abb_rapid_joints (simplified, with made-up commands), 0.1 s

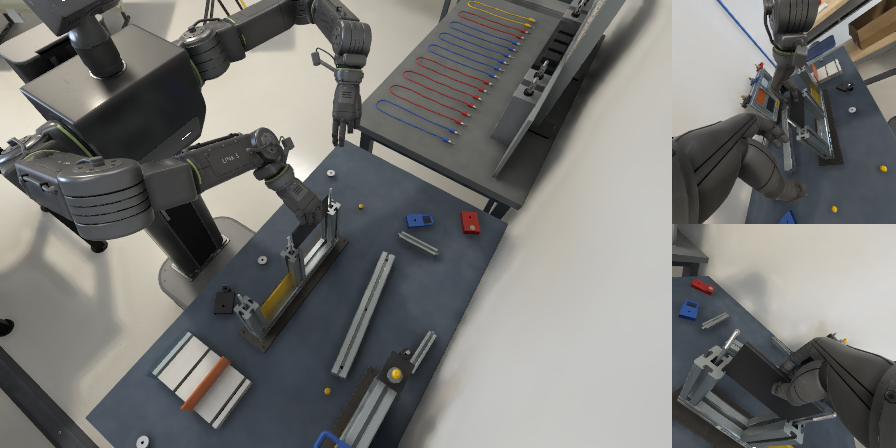R joints 116 4 -115 109 66 -71 113, 475 71 265, 7 1 -100, 100 -1 7, 2, tips 13 34 104, 18 49 105, 4 49 104, -8 34 56, -18 33 50. L joints 106 81 -92 118 113 -66 -24, 426 267 342, 0 0 -100, -49 87 0, 54, tips 13 -6 105, 20 -73 105, 6 -73 105, -9 -34 55, -18 -33 50. Torso joints 721. Base. Camera 752 -269 965, -26 44 -86, 83 55 2
T_ROB_R: MoveAbsJ [116.3,4.2,-115.4,109.0,66.1,-70.8,113.0], v10, fine, tool0;
T_ROB_R: g_MoveTo 2.3;
T_ROB_R: Set_thumb [13.1,34.3,104.1];
T_ROB_R: Set_index [17.6,49.1,105.1];
T_ROB_R: Set_middle [4.0,49.2,104.1];
T_ROB_R: Set_ring [-8.2,34.0,55.9];
T_ROB_R: Set_little [-18.2,32.9,49.8];
T_ROB_L: MoveAbsJ [106.1,81.1,-92.2,118.4,113.2,-66.4,-24.4], v10, fine, tool0;
T_ROB_L: g_MoveTo 54.4;
T_ROB_L: Set_thumb [12.7,-5.7,104.6];
T_ROB_L: Set_index [20.2,-72.7,105.3];
T_ROB_L: Set_middle [5.7,-72.6,105.4];
T_ROB_L: Set_ring [-8.5,-33.8,55.4];
T_ROB_L: Set_little [-18.0,-33.1,50.1];
Set_torso [721.2];
Set_base [0.0,0.0,0.0];

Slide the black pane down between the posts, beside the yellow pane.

T_ROB_R: MoveAbsJ [115.8,3.9,-115.8,108.9,65.4,-70.7,113.5], v20, fine, tool0;
T_ROB_R: g_MoveTo 0.0;
T_ROB_R: Set_thumb [13.1,41.7,101.3];
T_ROB_R: Set_index [17.3,45.1,103.9];
T_ROB_R: Set_middle [4.1,46.4,102.9];
T_ROB_R: Set_ring [-9.0,34.1,55.4];
T_ROB_R: Set_little [-18.0,33.0,49.2];
T_ROB_L: Set_thumb [12.5,-5.5,104.6];
T_ROB_L: Set_index [20.2,-71.9,105.3];
T_ROB_L: Set_middle [5.7,-72.2,105.4];
T_ROB_L: Set_little [-17.8,-33.2,50.1];
